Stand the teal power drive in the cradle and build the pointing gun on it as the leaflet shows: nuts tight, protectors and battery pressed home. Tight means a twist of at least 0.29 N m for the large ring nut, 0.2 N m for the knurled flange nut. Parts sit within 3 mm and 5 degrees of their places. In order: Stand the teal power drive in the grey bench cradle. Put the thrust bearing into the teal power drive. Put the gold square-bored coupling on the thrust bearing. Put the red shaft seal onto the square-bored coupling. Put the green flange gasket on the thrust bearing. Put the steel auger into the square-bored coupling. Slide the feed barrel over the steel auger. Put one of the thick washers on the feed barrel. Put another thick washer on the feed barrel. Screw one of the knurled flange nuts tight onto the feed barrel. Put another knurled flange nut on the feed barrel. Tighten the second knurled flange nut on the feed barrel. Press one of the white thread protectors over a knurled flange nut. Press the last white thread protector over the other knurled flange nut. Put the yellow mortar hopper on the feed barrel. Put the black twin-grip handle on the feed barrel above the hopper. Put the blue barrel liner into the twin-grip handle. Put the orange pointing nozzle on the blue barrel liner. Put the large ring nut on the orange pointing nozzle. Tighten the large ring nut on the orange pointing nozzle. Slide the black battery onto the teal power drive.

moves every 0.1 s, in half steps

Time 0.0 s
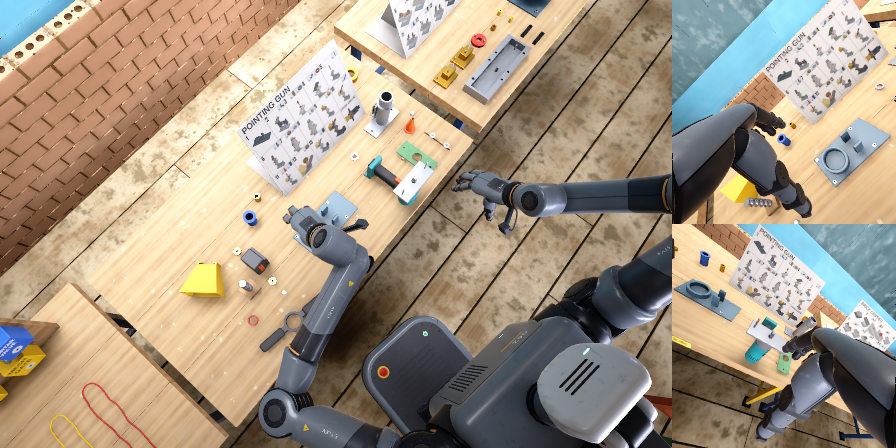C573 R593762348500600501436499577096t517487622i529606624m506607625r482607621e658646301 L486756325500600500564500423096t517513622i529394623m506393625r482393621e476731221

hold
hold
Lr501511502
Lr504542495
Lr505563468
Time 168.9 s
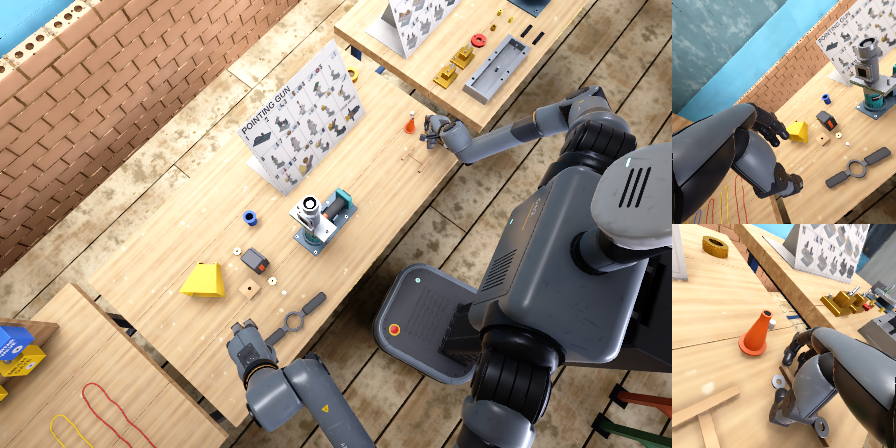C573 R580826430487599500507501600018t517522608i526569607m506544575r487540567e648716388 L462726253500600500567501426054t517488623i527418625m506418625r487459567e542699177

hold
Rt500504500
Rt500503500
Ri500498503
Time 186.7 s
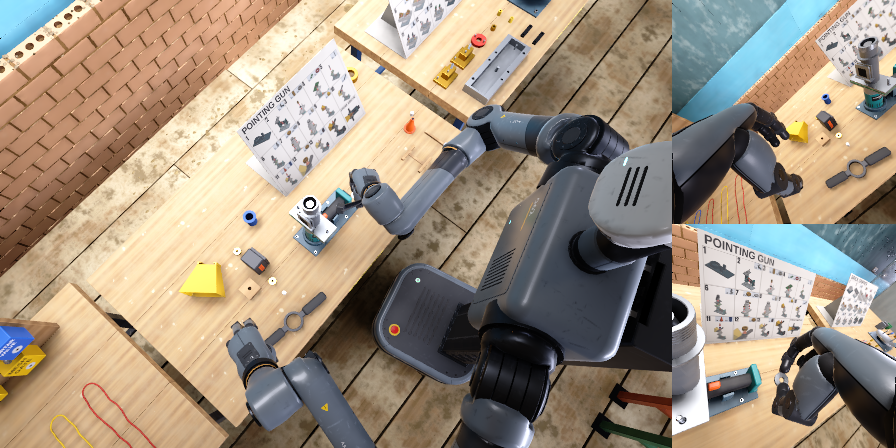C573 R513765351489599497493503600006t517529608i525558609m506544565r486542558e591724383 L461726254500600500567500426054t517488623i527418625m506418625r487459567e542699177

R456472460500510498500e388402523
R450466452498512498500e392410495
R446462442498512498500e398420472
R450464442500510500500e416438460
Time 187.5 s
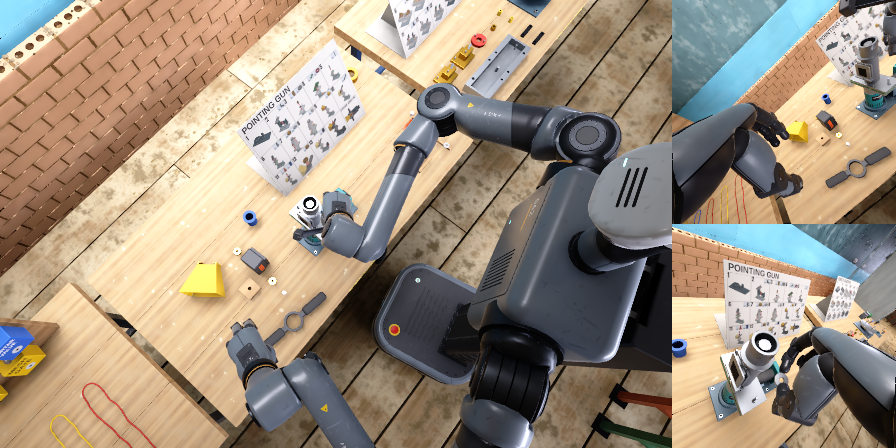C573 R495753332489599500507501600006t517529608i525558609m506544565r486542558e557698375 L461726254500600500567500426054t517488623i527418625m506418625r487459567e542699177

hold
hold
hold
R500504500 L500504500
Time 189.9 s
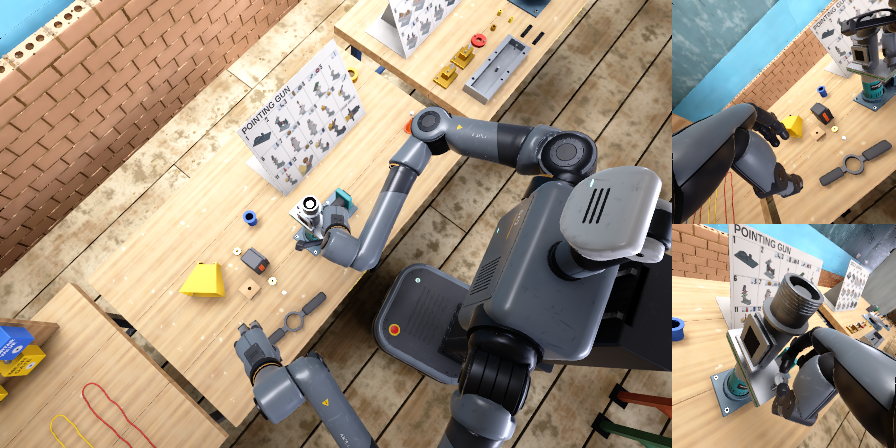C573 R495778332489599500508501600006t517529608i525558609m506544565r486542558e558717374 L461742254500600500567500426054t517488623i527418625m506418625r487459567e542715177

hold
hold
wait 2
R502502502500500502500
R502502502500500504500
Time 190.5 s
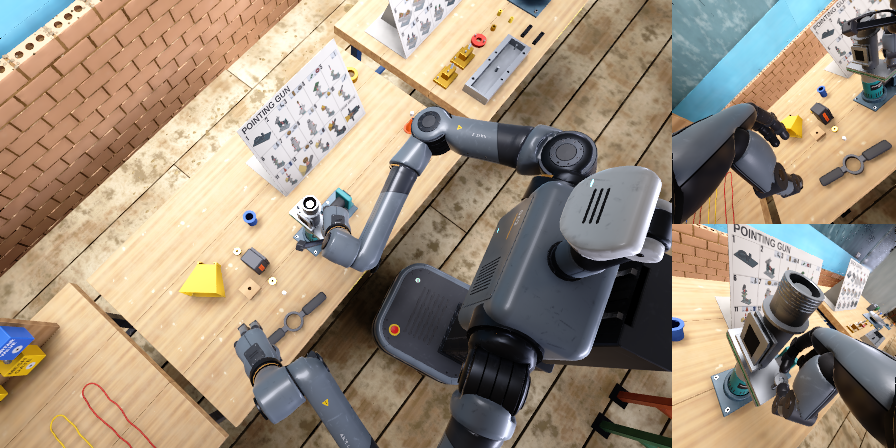C573 R495778332488599499508501600006t517529608i525558609m506544565r486542558e558717374 L461743254500600500567500426054t517488623i527418625m506418625r487459567e542715177

R502502502500500506500
R502502500
R502504500500500502500
R502506500500500502500
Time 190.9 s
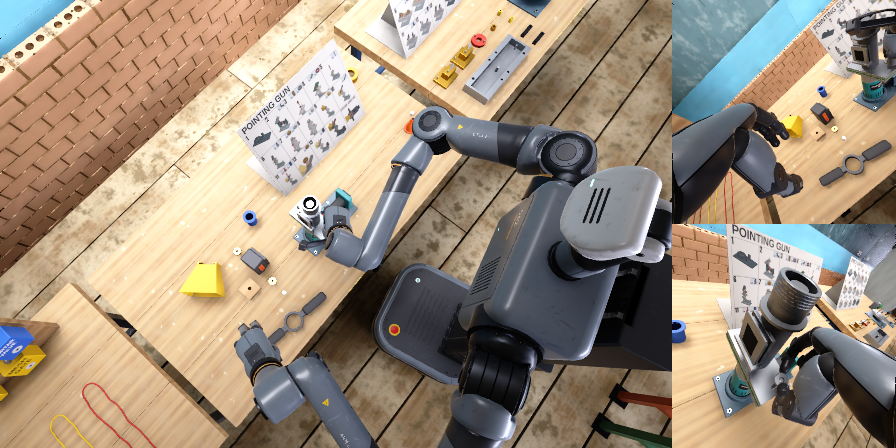C573 R495779332485599499508502600006t517529608i525558609m506544565r486542558e559718374 L461742254500600500567500426054t517488623i527418625m506418625r487459567e542715177

R502510500
R500510500
R500512500
R500512500
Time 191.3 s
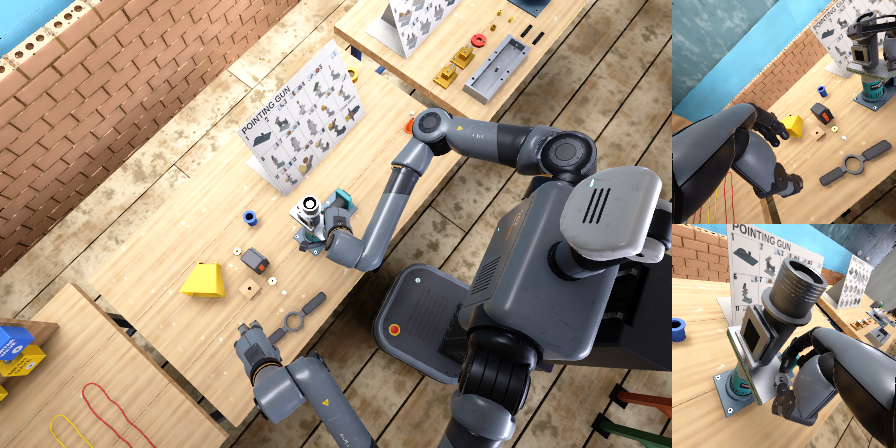C573 R495781332485599499508502600006t517529608i525558609m506544565r486542558e559718374 L461742254500600500567500426054t517488623i527418625m506418625r487459567e542715177

R502510500
R502510500
R500510502
R500510502e498496500
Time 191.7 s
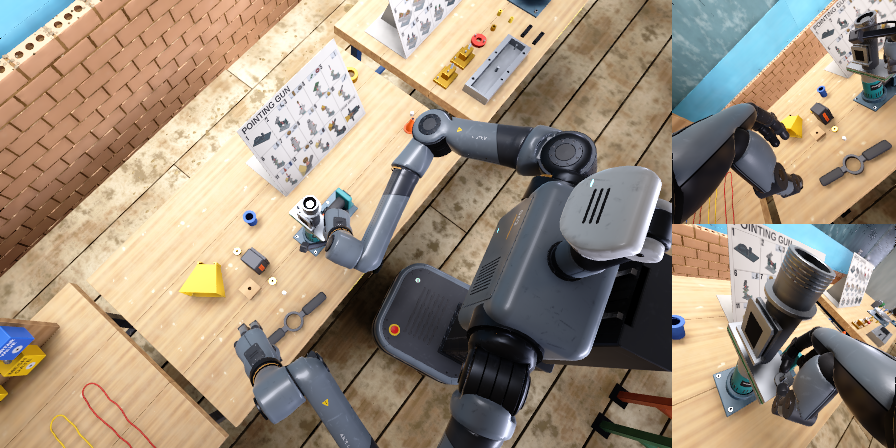C573 R495783332485599499508502600006t517529608i525558609m506544565r486542558e559719374 L461743254500600500567500426054t517488623i527418625m506418625r487459567e542715177

R502510500
R502510500
R502512500
R500510502
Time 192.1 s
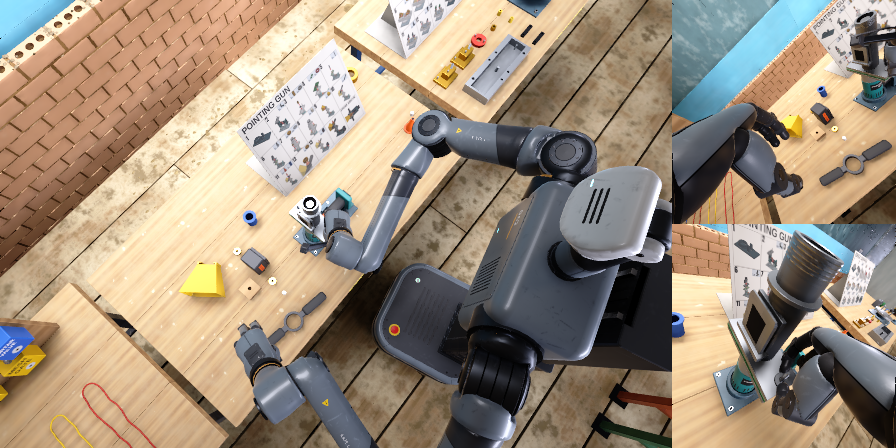C573 R495786332485599499508502600006t517529608i525558609m506544565r486542558e559719373 L461743254500600500567500426054t517488623i527418625m506418625r487459567e542715177

R500510502
R502500500
R502498500
hold
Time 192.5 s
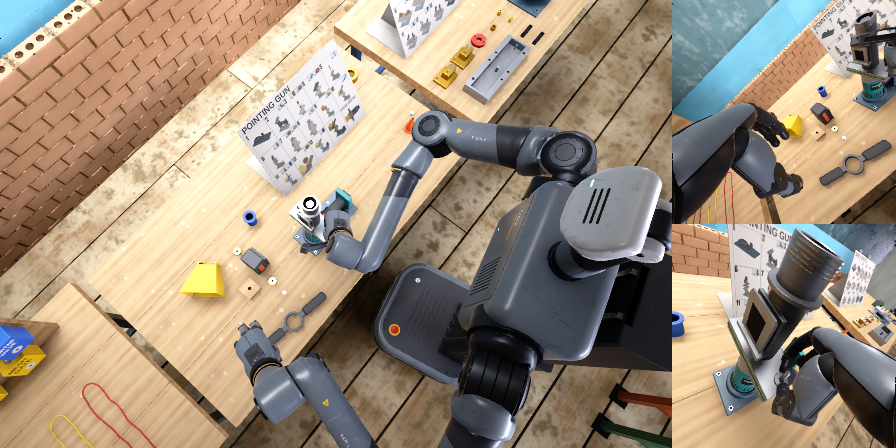C573 R495786332485599499508502600006t518529608i525558609m506544565r486542558e559720373 L461743254500600500567500426054t517488623i527418625m506418625r487459567e542715177

hold
hold
hold
Rt501503499i500498499
R500500502t500501500i500499500
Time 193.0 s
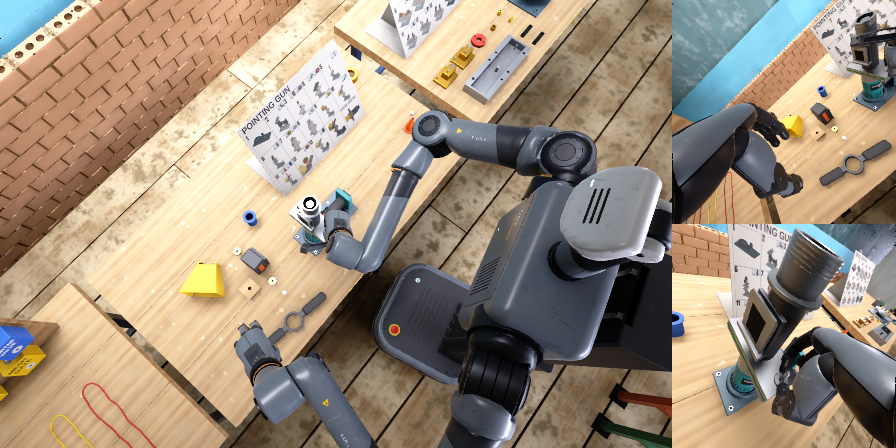C573 R495786332485599499508502600006t518529608i525558609m506544565r486542558e559720373 L461743254500600500567500426054t517488623i527418625m506418625r487459567e542715177

Rt500499500i500501500
Rt500498500i500502500
Rt500497500i500503500
Rt500495500i501507500m500500503r500499503
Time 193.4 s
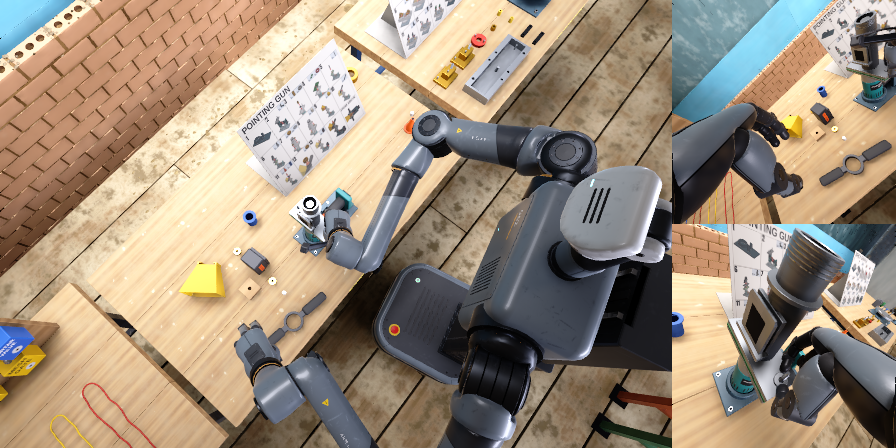C573 R495786333485599499508502600010t517526608i525561609m506544565r487542558e559720373 L461742254500600500567500426054t517488623i527418625m506418625r487459567e542715177

Ri501508500m500500506r500499505
Rt500498500m500500506r500498506
Rm500500506r500499505
Rt500501500m500500504r500499504
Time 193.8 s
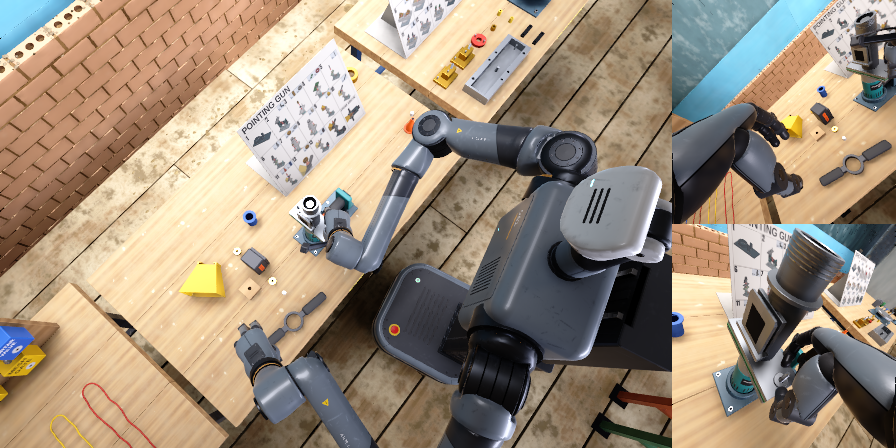C573 R495786333485599499508502600016t517523608i526568609m506544573r487540564e559720373 L461742254500600500567500426054t517488623i527418625m506418625r487459567e542715177

R500494500m500500503
R500480500
R502466500r500500501
R506456504500498500500
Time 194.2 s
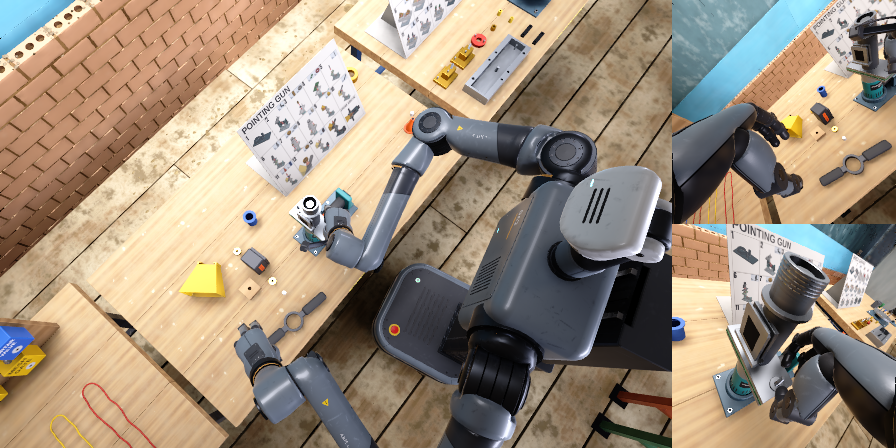C573 R495781333485599499507502600016t517524608i526568609m506544575r487540566e559719374 L461743254500600500567500426054t517488623i527418625m506418625r487459567e542715177

R516458514500496500500t500498500i500502500
R532478528500492500500
R550502544500490500500e540488558
R566518558500486498500e558488570
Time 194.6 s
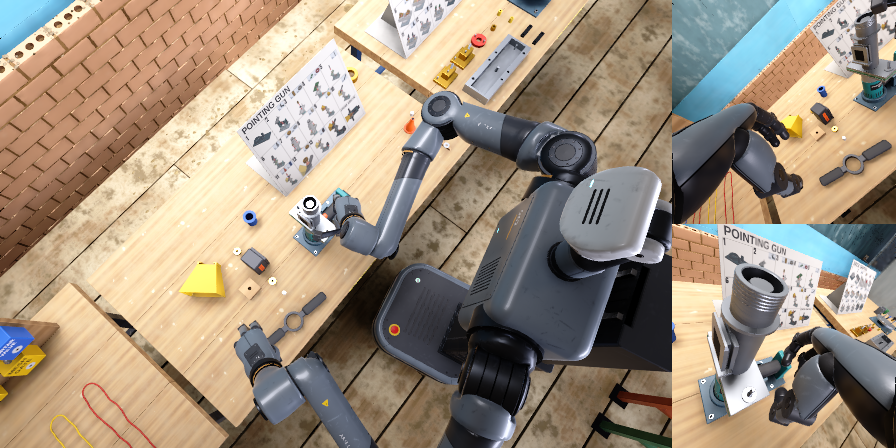C573 R503777340484599498501502600018t517522608i526570609m506544575r487540567e564716383 L461743254500600500567500426054t517488623i527418625m506418625r487459567e542715177

R574524566500484498500e572488572
R578528568500484498500e578482570
R578528566500484500500e582476564
R578528566500484500500e588474558
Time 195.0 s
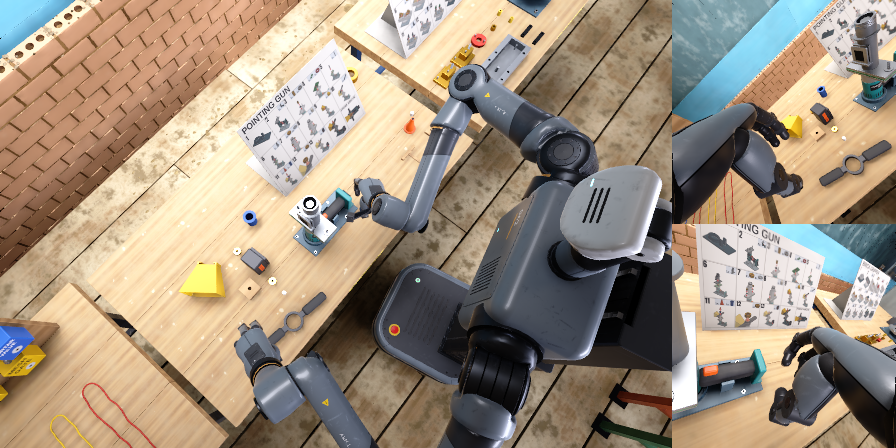C573 R520783355485599496488502599018t517522608i526570609m506544575r487540567e581712399 L461742254500600500567500426054t517488623i527418625m506418625r487459567e542715177

R576526568500482498500e590468550
R578528568500482498500e592464542
R578528568500484500500e594462534
R578528566500484500500e596460526
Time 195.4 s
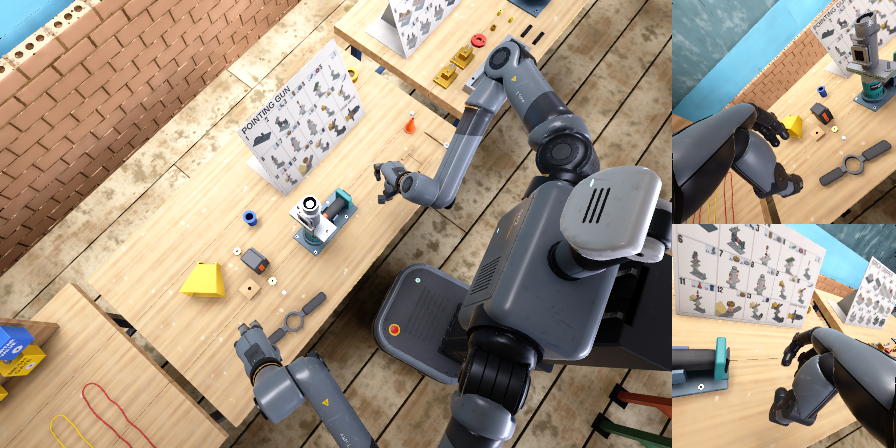C573 R537790370487599494475503597018t517522608i526570609m506544575r487540567e602704409 L461743254500600500567500426054t517488623i527418625m506418625r487459567e542715177

R576526566500484500500e596456518
R576526568500484500500e594452510
R578526568500482500500e592450502
R578526568500482500500e586452494
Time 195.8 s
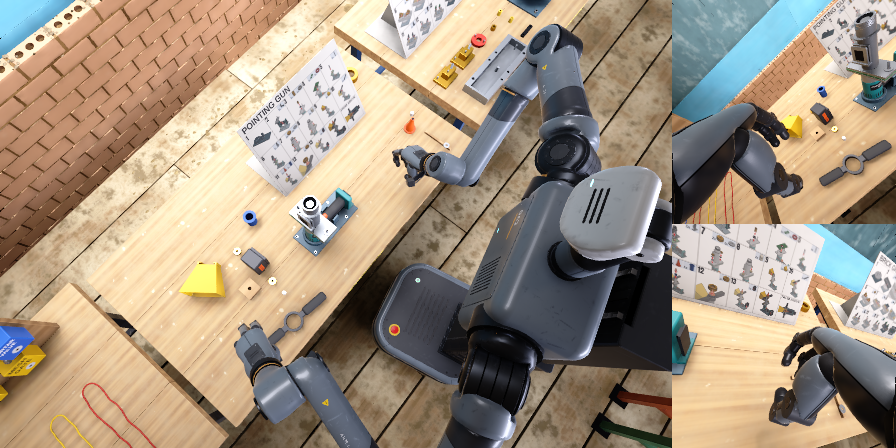C573 R554795385488599492462503593018t517522608i526570609m506544575r487540567e622694412 L461743254500600500567500426054t517488623i527418625m506418625r487459567e542715177

R578528568500484500500e572456490
R576526568500484500500
R576526568500484500500
R576526568500484500500
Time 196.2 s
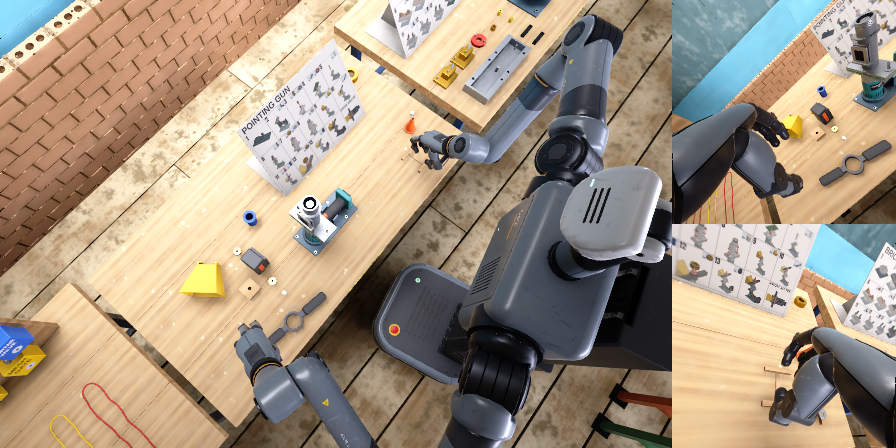C573 R571801400489599491451503587018t517522608i526570609m506544575r487540567e637685409 L461742254500600500567500426054t517488623i527418625m506418625r487459567e542715177

R576526566500484500500
R576526566500482500500
R570524560500484500500
R546516540500490500500
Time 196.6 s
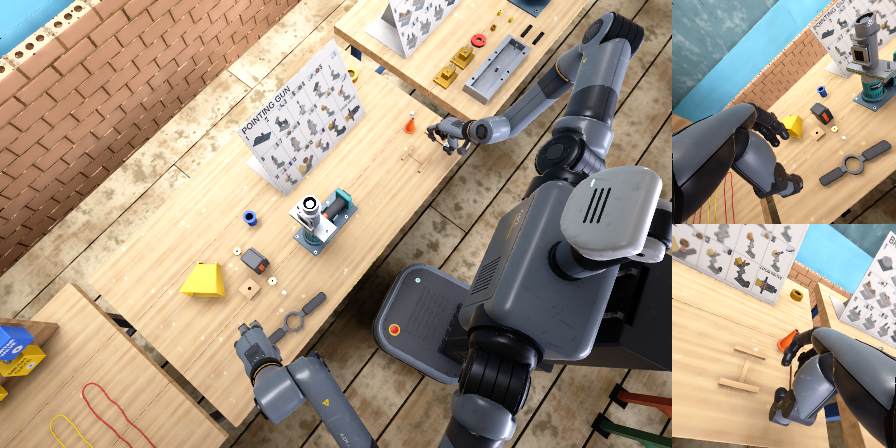C573 R587807414491599490441503581018t517522608i526570609m506544575r487540567e644680406 L462742254500600500567500426054t517488623i527418625m506418625r487459567e542715177

R524508520
R512504514500498500500
R512504512500496500500
R514506510
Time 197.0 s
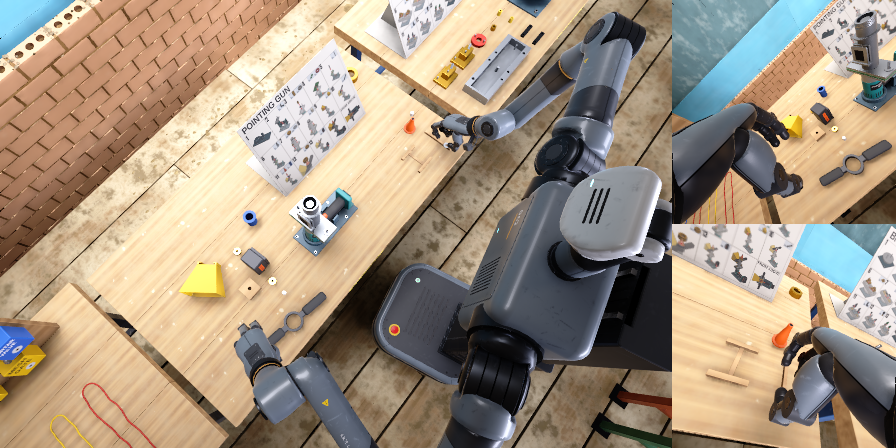C573 R590808417491599490439503579018t517522608i526570609m506544575r487540567e645680406 L461743254500600500567500426054t517488623i527418625m506418625r487459567e542715177

R514506512500498500500e516506494
R512504512500496500500e524510490
R516506510500496498500e528510488
R512504512500496500500e530516486
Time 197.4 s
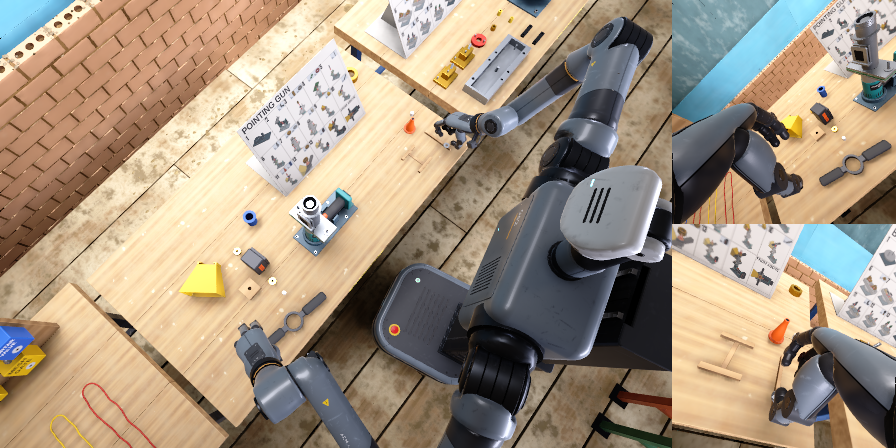C573 R593809419492599489437503578018t517522608i526570609m506544575r487540567e649681404 L461742254500600500567500426054t517488623i527418625m506418625r487459567e542715177

R514514514500496500500e538528482
R518534518500496500500e550550476
R520542518e548562472
R512534512e532550478
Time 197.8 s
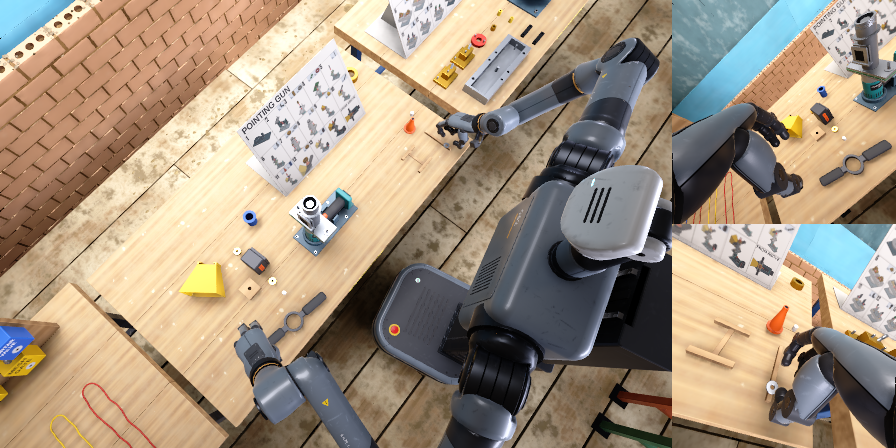C573 R597816423492599489436504576018t517522608i526570609m506544575r487540567e658691399 L461742254500600500567500426054t517488623i527418625m506418625r487459567e542715177

R502522504
hold
R498500500
hold
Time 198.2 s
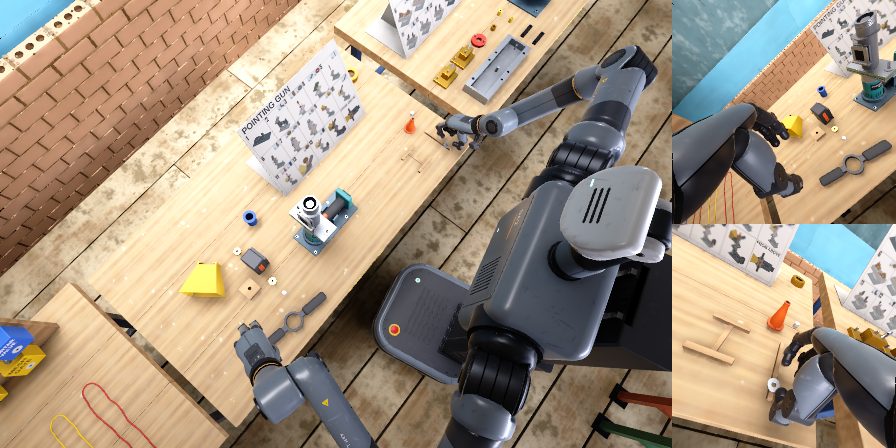C573 R597818423492599489436503576018t517522608i526570609m506544575r487540567e660695398 L461743254500600500567500426054t517488623i527418625m506418625r487459567e542715177

hold
R500514498
R500528498502500500500e514542484
R500532498e520544478
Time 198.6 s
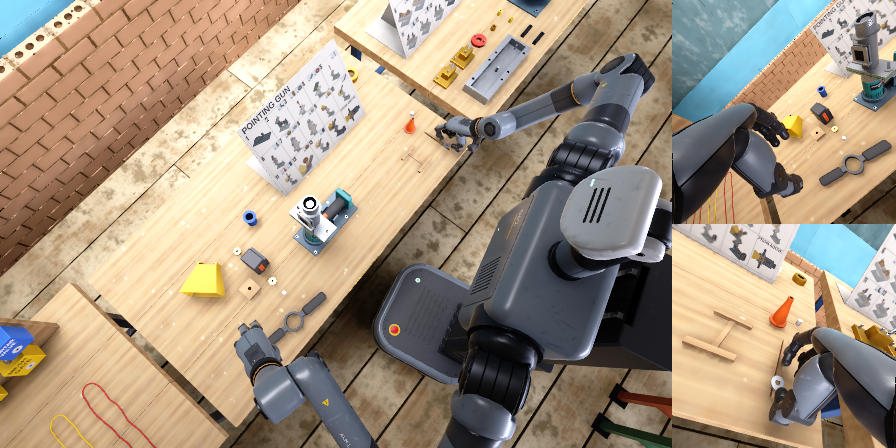C573 R597822422492599489436503576018t517522608i526570609m506544575r487540567e662699396 L461743254500600500567500426054t517488623i527418625m506418625r487459567e542715177

R504526500
R502514502
hold
hold
Rt500503500i500497500
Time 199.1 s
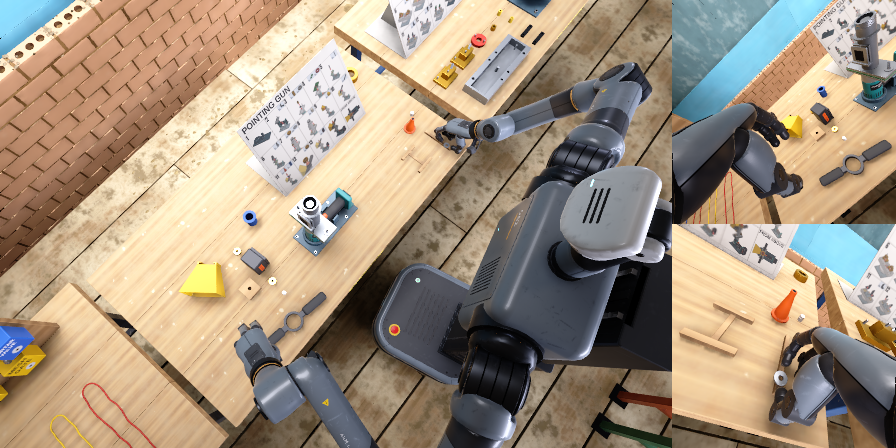C573 R597825422492599490436503576018t517522608i526570609m506544575r487540567e663704394 L461742254500600500567500426054t517488623i527418625m506418625r487459567e542715177

Rt500505500i500495500
hold
Ri500495500
Rt500502500i500495500
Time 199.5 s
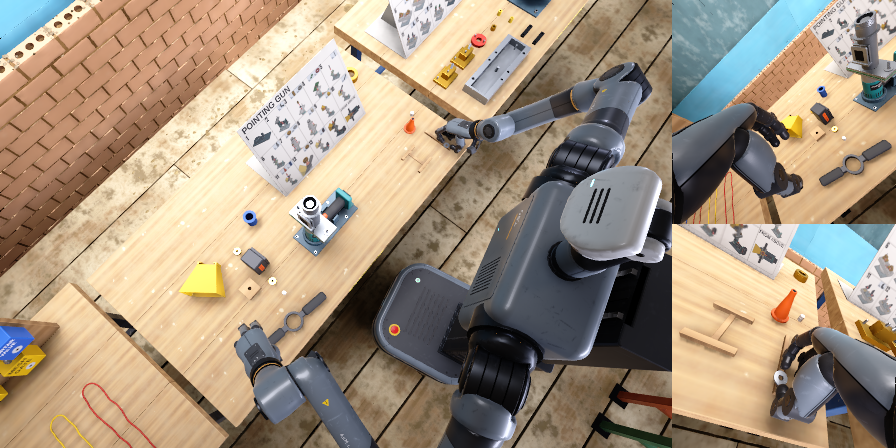C573 R597825422492599490436503576010t518527608i525564609m506544575r487540567e663704394 L461742254500600500567500426054t517488623i527418625m506418625r487459567e542715177

Rt500502500i500495500
Rt500503500i500495500
Rt500503500i500495500
Rt500499500i500499500
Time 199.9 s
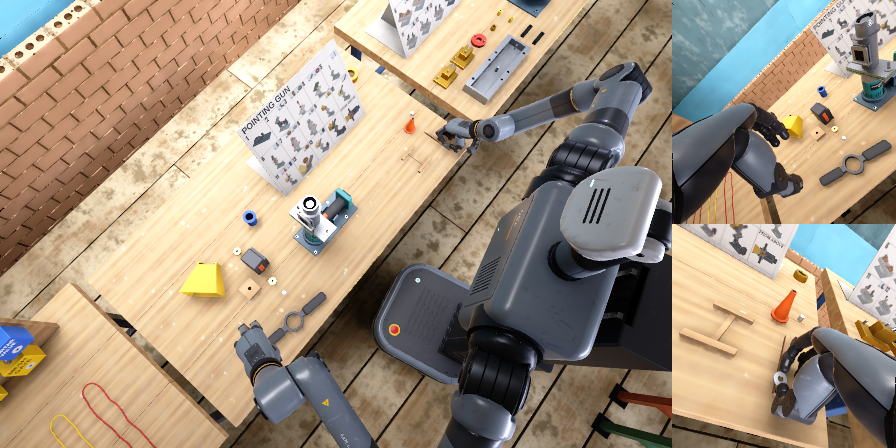C573 R597825422492599490436503576007t517529609i525559610m506544575r487540567e663704394 L461742254500600500567500426054t517488623i527418625m506418625r487459567e542715177

Rt500502498i500498498m500500499r500500499
Rt501503498i500497498m500500497r500500497
hold
Rt501504498i500496498m500500497r500500497
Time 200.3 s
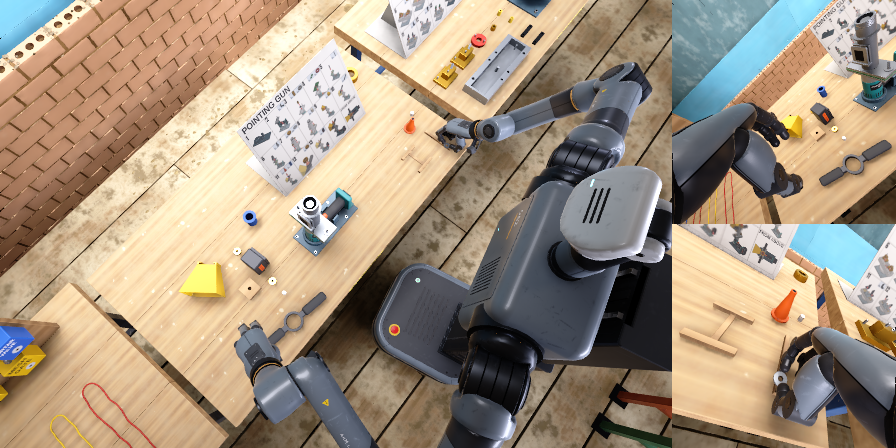C573 R597825422492599490436503576007t517529608i525559609m506544572r487540564e663704394 L461742254500600500567500426054t517488623i527418625m506418625r487459567e542715177

Rm500500497r500500497
Rm500500497r500500497
R500498500
R500486500m500500497r500501497e506490498
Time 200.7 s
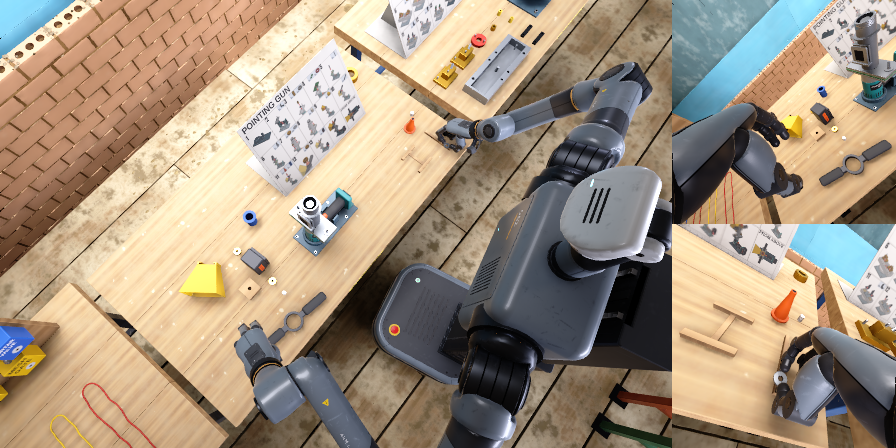C573 R597824422492599490436503576007t517529608i525559609m506544569r487540561e663703394 L461742254500600500567500426054t517488623i527418625m506418625r487459567e542715177

R498468500e510474498
R490448494500496500500e506456504
R476434490500492500500m500500498r500501499e498442510
R452434480500486500500e486448516
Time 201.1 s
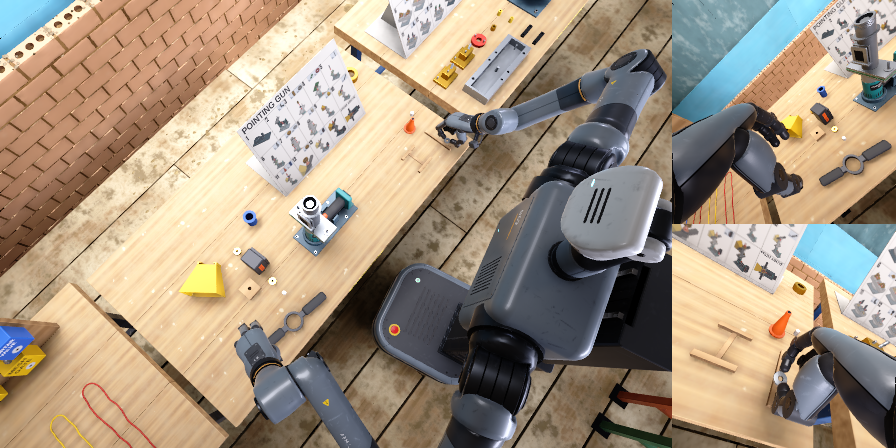C573 R593812421492599489433503574007t517529608i525559609m506544566r487542558e664694395 L462742254500600500567500426054t517488623i527418625m506418625r487459567e542715177

R430440472500478500500e474456522
R418444468500474500500
R416444468502474500500
R418444468502474500500
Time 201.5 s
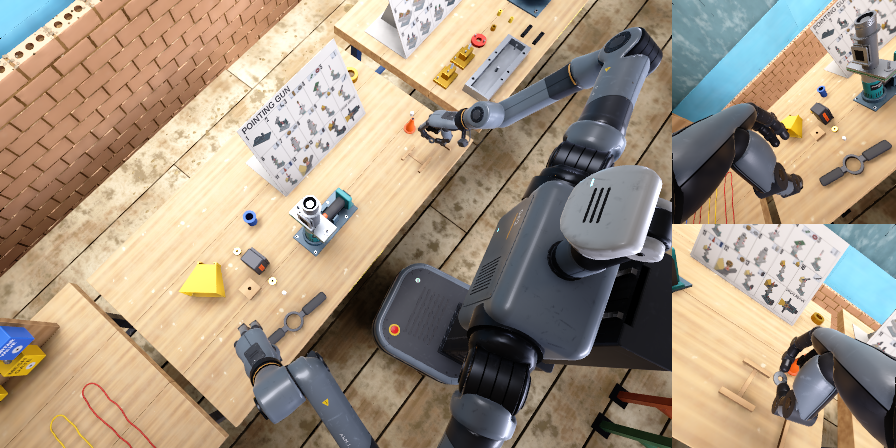C573 R576800414494599489420502560007t517529608i525559609m506544565r487542558e656685400 L461743254500600500567500426054t517488623i527418625m506418625r487459567e542715177

R420442466500474500500
R420442464498476500500
R420442462500476500500
R422442458502474500500
